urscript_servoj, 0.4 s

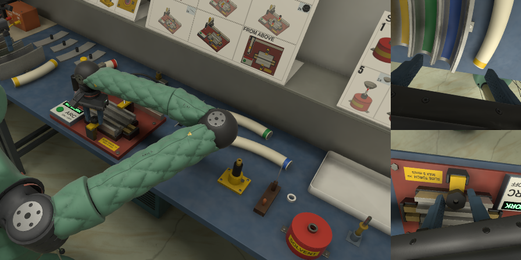R joints 109 28 -89 129 -71 86 -102, 486 36 99, 0 1 -100, -38 92 1, 40. L joints -54 86 81 114 99 -116 22, 507 651 167, 0 0 -100, 0 -100 0, 110. Torso joints 472. Camera -112 -808 992, 62 40 -68, 60 -79 8
servoj([1.9101, 0.4957, -1.5598, 2.2590, -1.2386, 1.5054, -1.7802]) # right
rq_move(162) # right
servoj([-0.9399, 1.5028, 1.4205, 1.9907, 1.7352, -2.0199, 0.3922]) # left
rq_move(0) # left
set_torso([0.472])

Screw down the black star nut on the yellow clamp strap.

servoj([1.8462, 0.4955, -1.4997, 2.2609, -1.2640, 1.5572, -2.3581]) # right
servoj([-0.9402, 1.5020, 1.4202, 1.9916, 1.7348, -2.0194, 0.3922]) # left
